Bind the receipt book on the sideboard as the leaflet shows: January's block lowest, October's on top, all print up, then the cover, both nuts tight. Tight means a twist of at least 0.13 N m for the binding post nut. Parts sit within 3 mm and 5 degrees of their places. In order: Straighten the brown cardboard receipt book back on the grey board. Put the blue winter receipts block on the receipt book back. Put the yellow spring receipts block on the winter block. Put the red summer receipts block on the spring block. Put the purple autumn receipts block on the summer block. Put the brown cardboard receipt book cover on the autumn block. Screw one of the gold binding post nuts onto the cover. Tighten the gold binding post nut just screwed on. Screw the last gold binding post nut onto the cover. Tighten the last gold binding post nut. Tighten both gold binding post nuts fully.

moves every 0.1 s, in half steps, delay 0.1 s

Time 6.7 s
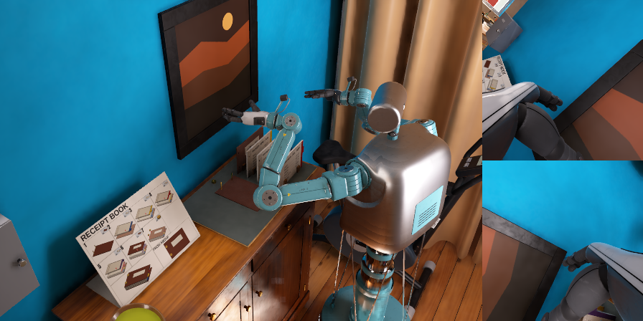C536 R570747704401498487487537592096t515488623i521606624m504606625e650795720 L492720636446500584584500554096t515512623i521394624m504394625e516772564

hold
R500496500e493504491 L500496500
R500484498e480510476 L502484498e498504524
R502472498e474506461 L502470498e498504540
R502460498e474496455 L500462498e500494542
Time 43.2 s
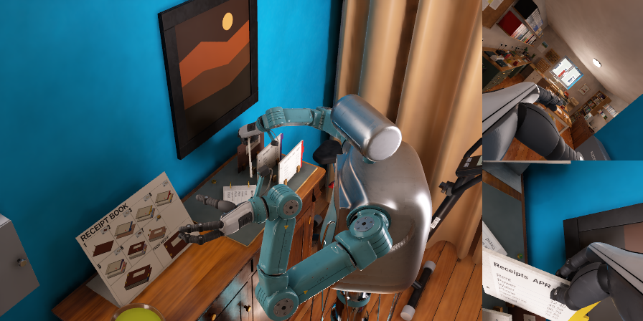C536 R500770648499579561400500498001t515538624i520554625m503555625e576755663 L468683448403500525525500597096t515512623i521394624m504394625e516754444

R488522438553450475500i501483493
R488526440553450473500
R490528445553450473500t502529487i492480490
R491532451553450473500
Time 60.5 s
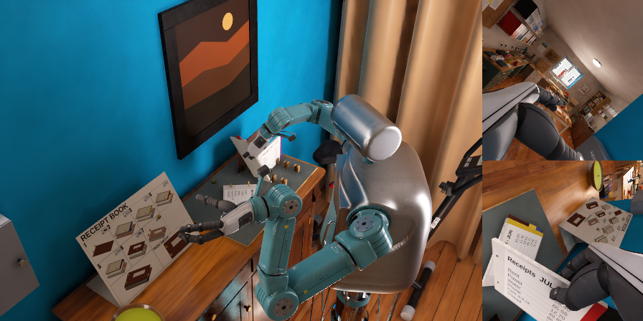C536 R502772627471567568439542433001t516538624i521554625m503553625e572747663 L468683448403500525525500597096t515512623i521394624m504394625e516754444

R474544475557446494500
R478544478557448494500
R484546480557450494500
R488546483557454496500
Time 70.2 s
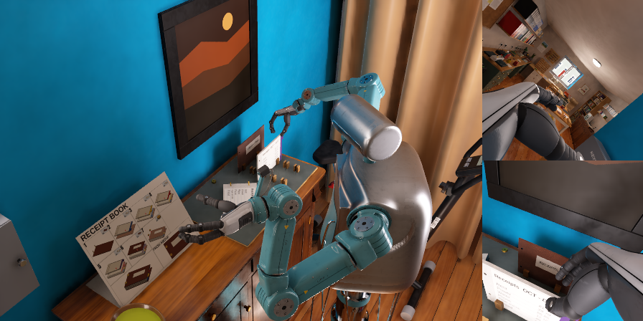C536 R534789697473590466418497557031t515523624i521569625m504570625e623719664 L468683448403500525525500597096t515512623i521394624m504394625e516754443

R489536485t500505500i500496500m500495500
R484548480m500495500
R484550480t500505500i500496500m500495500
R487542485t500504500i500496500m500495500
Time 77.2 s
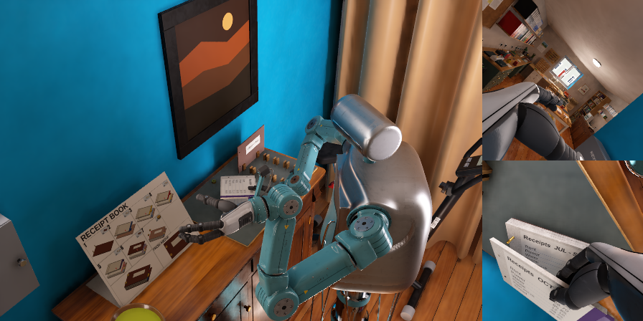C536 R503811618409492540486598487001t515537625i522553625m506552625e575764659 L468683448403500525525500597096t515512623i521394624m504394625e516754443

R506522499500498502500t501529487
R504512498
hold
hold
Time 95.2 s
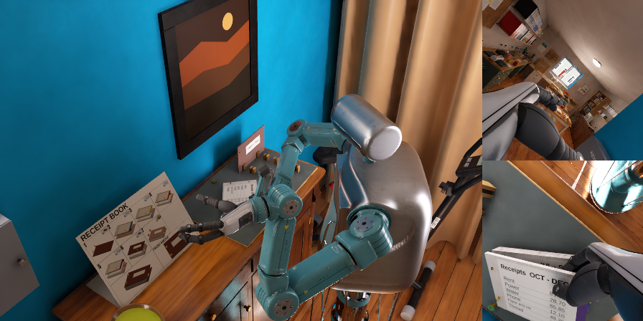C536 R502816614426529561524596484001t516546622i521562624m505561624e554761649 L468683448403500525525500597096t515512623i521394624m504394625e516754443

Rt501515493i500489496m500494497
R500500500498500500500t500505498i500496499m500498499
R500500498494500497500t500499500i500501500m500501500
R501502494490502497500t500499500m500501500
R499504488486504495500t500498500i500502500m500501500
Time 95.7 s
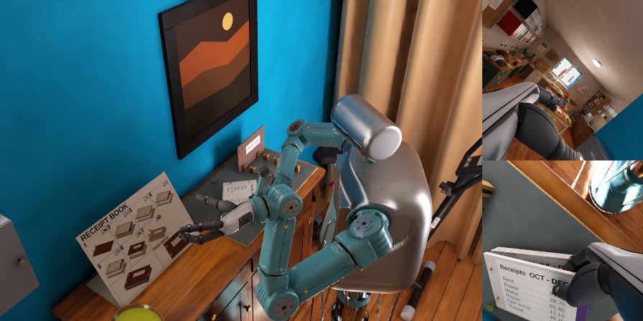C536 R502816613427531560525595481004t516544623i521564625m504563625e555761649 L468683448403500525525500597096t515512623i521394624m504394625e516754443

R500506482483504492500t500498500i500502500m500502500
R498506478481504492500t500492500i500506500m500505499
R498506476484504494500t500484501i500510500m500509499
R501506470488502495500t500484502i500509501m500509500
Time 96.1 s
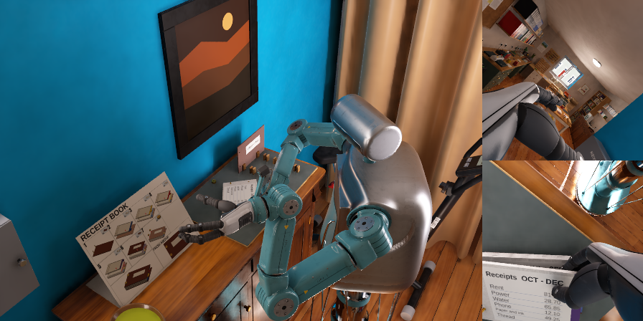C536 R502817609430542558529591469013t516540623i521568625m504568625e554761649 L468683448403500525525500597096t515512623i521394624m504394625e516754443

R508504463492502497500t500488501i500505501m500508500
R515504451494502497500t500494501i500500501
R521502430494502497500t500497500i500497500m499504500
R529498414494502497500
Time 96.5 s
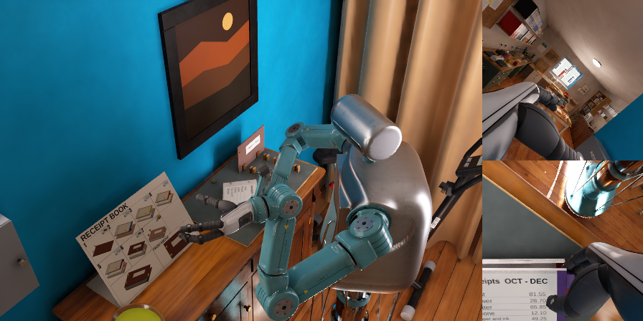C536 R504819600432547557530588464036t515525624i521575626m504577625e550764643 L468683448403500525525500597096t515512623i521394624m504394625e516754443

R526494420490504497500t500499500i500497500m500496501
R520488440483506494500i500498500m500494501
R515484467477512494500i500498500m500493500
R513480493473520493500i500498500
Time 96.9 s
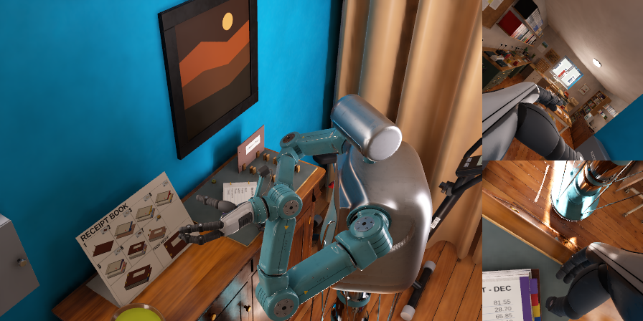C536 R509817585436554554532583454033t515524624i521571626m504573626e547768636 L468683448403500525525500597096t515512623i521394624m504394625e516754443

R510476519470530495500
R508474535468536499500
R506472555464542500500
R507470571462548500500
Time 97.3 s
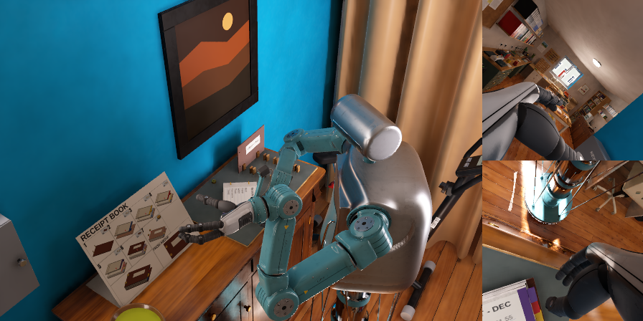C536 R512812590450568553520569431031t515524624i521570626m504570625e555765647 L468683448403500525525500597096t515512623i521394624m504394625e516754443

R507468585462552500500
R506466595460556500500
R505466605458560502500
R505466613458562502500
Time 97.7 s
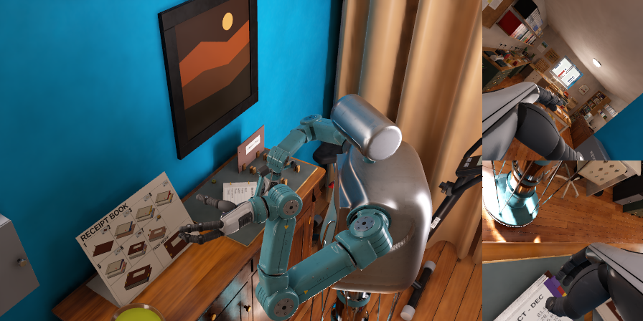C536 R514806608470583547488545412031t515524624i521570626m504570625e577754663 L468683448403500525525500597096t515512623i521394624m504394625e516754443

R504466621458562502500
R503464627458564502500
R504464633458568502500
R504466637457568504500
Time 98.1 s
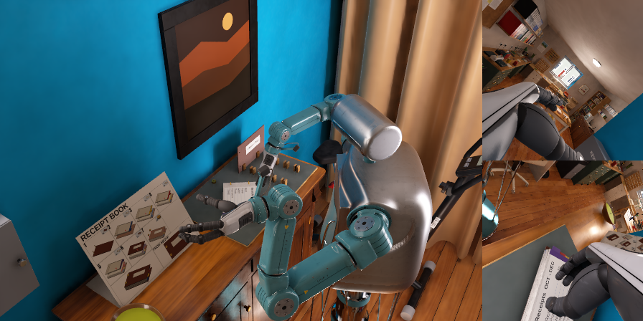C536 R516799633487595528446517417031t515524624i521570626m504570625e599735670 L468683448403500525525500597096t515512623i521394624m504394625e516754443

R504468639457568504500
R504470639458568502500e543464494
R504472637460568502500
R504474635460566502500
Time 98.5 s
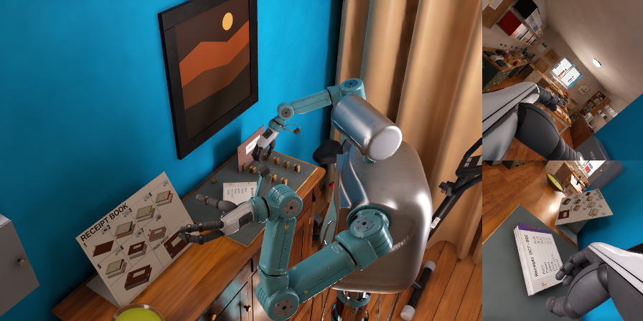C536 R517792661493600502412495452031t515524624i521570626m504570625e609726668 L468683448403500525525500597096t515512623i521394624m504394625e516754443

R507476631462564502500
R505478627462562502500
R504484621464560500500
R504488615466556501500
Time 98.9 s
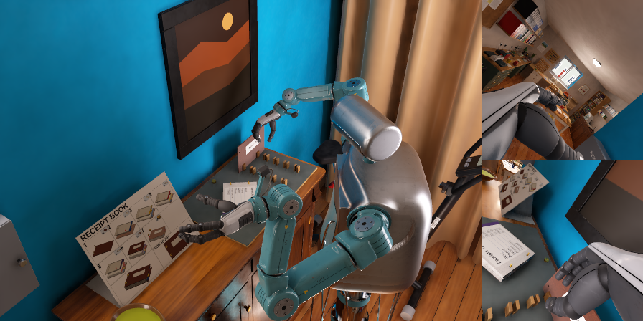C536 R518787688487596477401486500031t515524624i521570626m504570625e608728669 L468683448403500525525500597096t515512623i521394624m504394625e516754443

R503492607470552501500
R502496599472550499500
R499500586476544500500
R498506574480538500500
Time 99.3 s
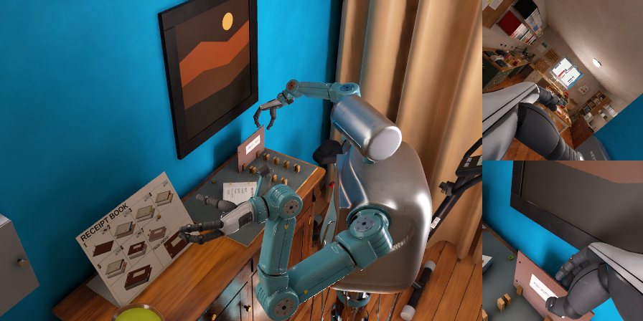C536 R519785710475589463408491539031t515524624i521570626m504570625e600734670 L468683448403500525525500597096t515512623i521394624m504394625e516754443

R496512556484530498500
R494516540488522499500
R494518517494512499500
R494518499
